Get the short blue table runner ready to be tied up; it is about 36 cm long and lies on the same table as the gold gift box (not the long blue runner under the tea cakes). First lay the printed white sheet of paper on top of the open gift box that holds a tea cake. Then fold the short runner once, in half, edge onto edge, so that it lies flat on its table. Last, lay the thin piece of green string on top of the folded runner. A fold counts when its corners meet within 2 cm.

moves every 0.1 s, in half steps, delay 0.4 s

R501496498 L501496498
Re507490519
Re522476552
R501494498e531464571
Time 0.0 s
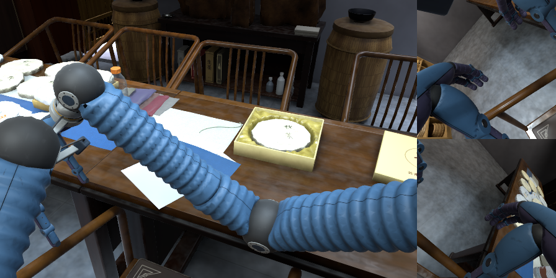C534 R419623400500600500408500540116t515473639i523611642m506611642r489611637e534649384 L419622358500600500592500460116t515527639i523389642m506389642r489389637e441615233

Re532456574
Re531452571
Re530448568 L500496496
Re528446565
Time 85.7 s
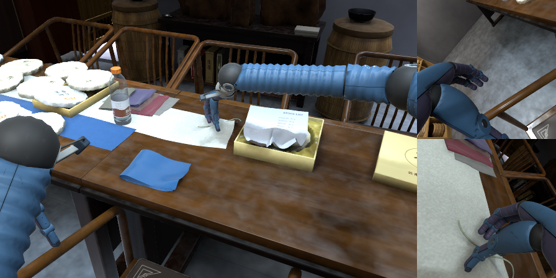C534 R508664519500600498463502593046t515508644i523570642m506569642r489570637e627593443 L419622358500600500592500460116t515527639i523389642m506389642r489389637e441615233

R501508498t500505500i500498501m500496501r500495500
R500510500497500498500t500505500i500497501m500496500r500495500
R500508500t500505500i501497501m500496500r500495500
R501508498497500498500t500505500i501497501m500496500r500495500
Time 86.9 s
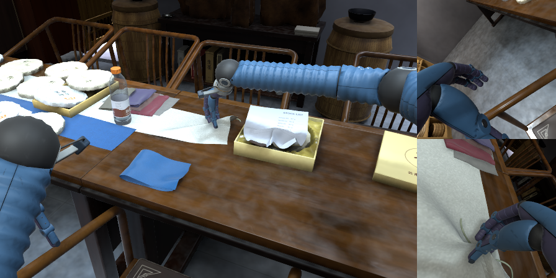C534 R507664521503600492463508593017t515522644i523555641m506554642r489551637e622595443 L419622358500600500592500460116t515527639i523389642m506389642r489389637e441615233

Rt501505500i501497501m501496500r500497500
Rt501500500i500497501m500495500
Ri500502501m500495500
Rt501509500i499498499m500499499
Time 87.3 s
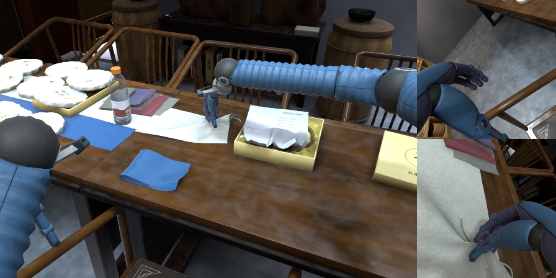C534 R507664522503600491463510593010t514524644i522550641m505548642r489545638e621595443 L419622358500600500592500460116t515527639i523389642m506389642r489389637e441615233

Rt502522499i498492496m500497497
Rt503535496i497486493m499494495
Rt503536495i497486493m499492495
Rt503535495
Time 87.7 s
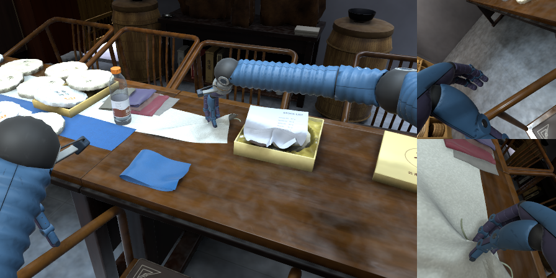C534 R507664522503600491463510593005t514524644i523546642m506543642r489542638e621595443 L419622358500600500592500460116t515527639i523389642m506389642r489389637e441615233

Rt503535495m499491496
Rt502532496i496489495m500493497r500501500
R502504497t501513501i498504500m500507500r500514501
R503504495t500487501i500523502m501521501r500527501
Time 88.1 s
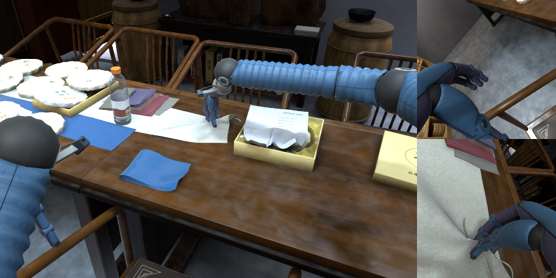C534 R507664521503599491463510593001t515528644i523544640m506544641r489543638e621595443 L419622358500600500592500460116t515527639i523389642m506389642r489389637e441615233

R504502493503500499500t501474499i501527501m500534501r501530500
R504502493504500500500t501469497i500529501m500528500r501519499
R503504492t501475496i499525501m500521500r500511499
R503508492502500501500t500492498i499521500m500516500r500507499
R503510492t500501500i499517501m500512501
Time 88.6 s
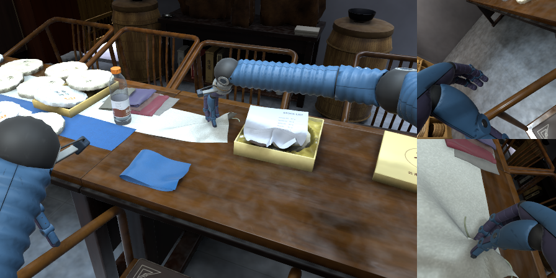C534 R507664521504599491463510593006t514530645i523550641m506552642r489556639e621595443 L419622358500600500592500460116t515527639i523389642m506389642r489389637e441615233

R503510492500500500500t499504501i500514501
R503506492500500500500
R504504493i501508502m500503502
R504504493500500500500t500501500i501505502m500500502
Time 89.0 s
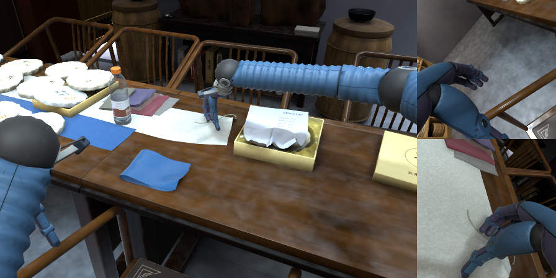C534 R507664520503600493463507593065t515498642i522577640m506580641r489578638e623594443 L419622358500600500592500460116t515527639i523389642m506389642r489389637e441615233

R504504493i501503502m500498502
R503502492i501501502m500497502
R503502492499502497500i501500501m500495501
R504502490i501498501m500494501
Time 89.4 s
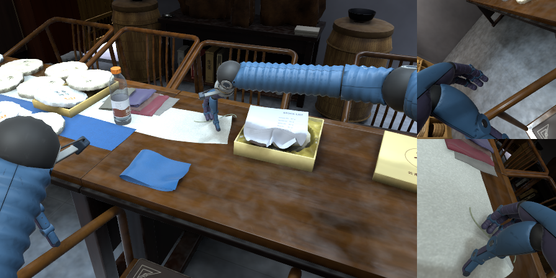C534 R508663519502600495463505593069t515502643i522586641m506586641r490580637e625594443 L419622358500600500592500460116t515527639i523389642m506389642r489389637e441615233

R504502490498500499500i501497500m500494500
R504502490500500500500i501496500m500494500
R504502490500500500500i501495500
R504502490m499496500
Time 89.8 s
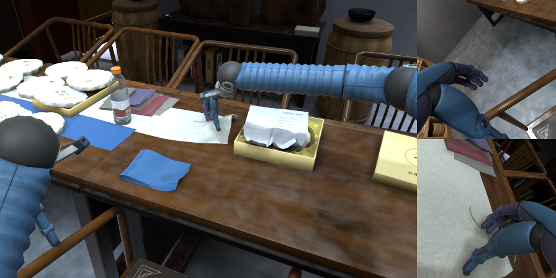C534 R508663519501600497464503593068t515503643i523587643m506586643r490580637e626593443 L419622358500600500592500460116t515527639i523389642m506389642r489389637e441615233

R503502492500500500500i500497500
R503502492i500497499m499498499
R503500492500500500500m500499499
R501500494
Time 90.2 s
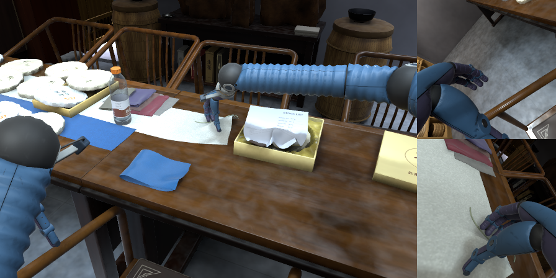C534 R508663518501600498464502593063t515503643i524583643m506580643r490580637e628592443 L419622358500600500592500460116t515527639i523389642m506389642r489389637e441615233

Rm500501500
Rm500502500
Ri499500500
R501488498500496500500i499499500r500499500
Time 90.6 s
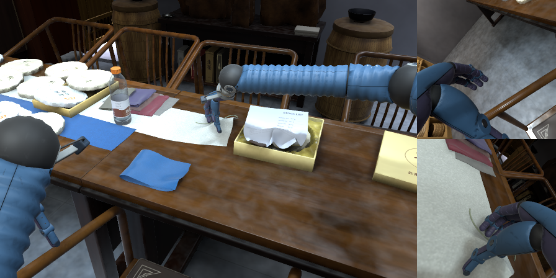C534 R509664517501600499464501593060t515503643i524579642m505577642r490580637e629592442 L419622358500600500592500460116t515527639i523389642m506389642r489389637e441615233

R501468498500488500500t500501500
R506450506498480499500
R514446518498474499500
R525458532498470499500i500501500
R535476550498470499500
R539488558498470499500
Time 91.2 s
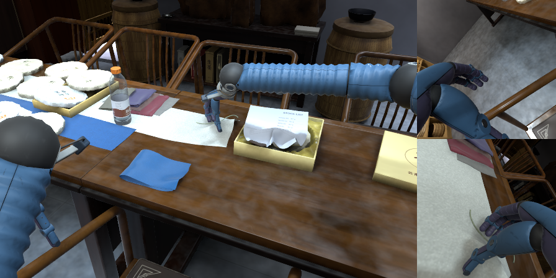C534 R509662517501600499460502592061t515503643i523578642m506579642r490580637e629591443 L419622358500600500592500460116t515527639i523389642m506389642r489389637e441616233

R537496554496470500500
R531500545497474501500
R524510534500484500500
R517512522
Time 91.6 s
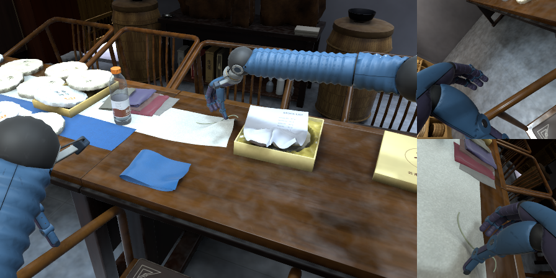C534 R514654524503600498442504581060t515504643i523579642m506579642r490580637e632587443 L419622358500600500592500460116t515527639i523389642m506389642r489389637e441615233

R509506508
hold
hold
hold
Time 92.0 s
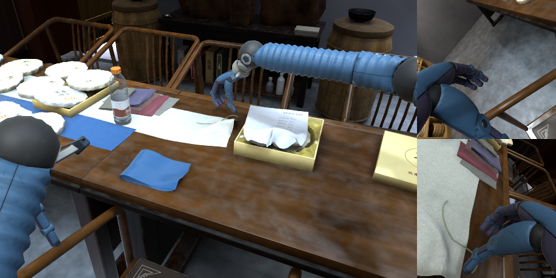C534 R520655535504600496428505569060t515504643i523579642m506579642r490580637e630588443 L419622358500600500592500460116t515527639i523389642m506389642r489389637e441615233

hold
hold
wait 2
R499496497t500503500i500498500m500498500r500497500
R499498497498500499500t500506500i500494500m500494500r500494500
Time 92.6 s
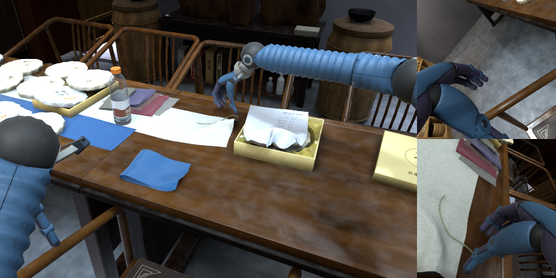C534 R521657536504600496428505569060t515504643i523579642m506579642r490580637e630588443 L419622358500600500592500460116t515527639i523389642m506389642r489389637e441615233

R499502497t500509501i500491500m500491500r500491500
R499502497498502499500t500510500i500489500m500489500r500489500
R502502497t500510500i500489500m500489500r500489500
R502502497499502497500t500511500i500489500m500489500r500489500
R501502498t500505500i500494500m501495500r500495500
R499502497t500504500i500496500m501495500r500495500
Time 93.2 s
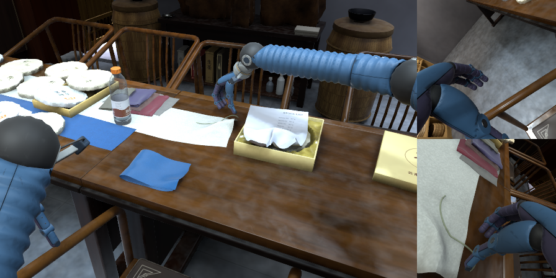C534 R521657536504600495428506569048t515511644i523574642m506574642r490574638e629589443 L419622358500600500592500460116t515527639i523389642m506389642r489389637e441615233

R501502498498502499500t500503500i500499500m500499500
R501504498t500510500i500496499m500498499
R499504497t500501500i500498500m500498500
R500502496499502497500t500504500i500498500m500498500
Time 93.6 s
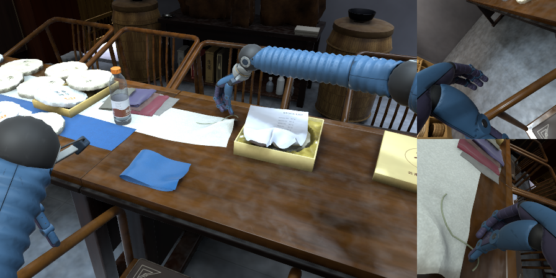C534 R521659536506600494429508570022t515523644i523560642m506561642r490561638e628590443 L419622358500600500592500460116t515527639i523389642m506389642r489389637e441615233

R500500496t500496500i500500501
R499500497
hold
hold
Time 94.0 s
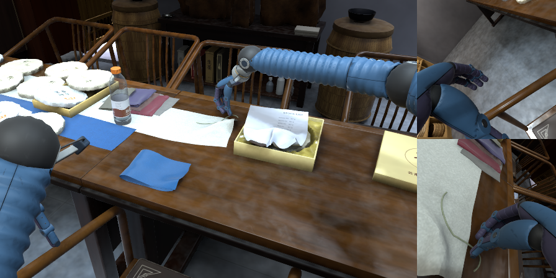C534 R521661536506600493430509571013t515530644i523557641m506559641r490558638e627591443 L419622358500600500592500460116t515527639i523389642m506389642r489389637e441616233

Rt500499500
hold
hold
hold
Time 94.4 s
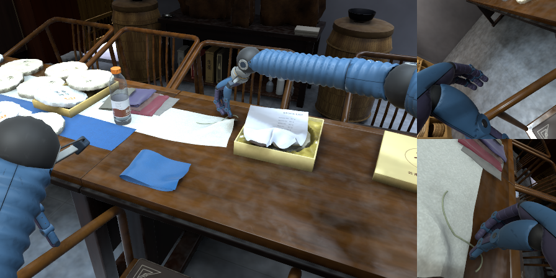C534 R520662536507599493430510571016t515527644i523557642m506557642r490558638e626592443 L419622358500600500592500460116t515527639i523389642m506389642r489389637e441616233

hold
R504494498
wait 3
R500500496
R500506496
R500508496501500503500
R501506498
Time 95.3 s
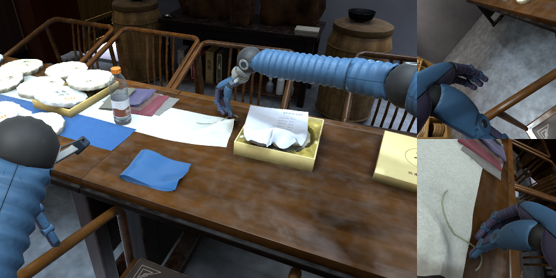C534 R521662536507599493430510571016t515526645i523557642m506557642r490558638e626591443 L419622358500600500592500460116t515527639i523389642m506389642r489389637e441616233

hold
hold
R502500497
Ri501502501
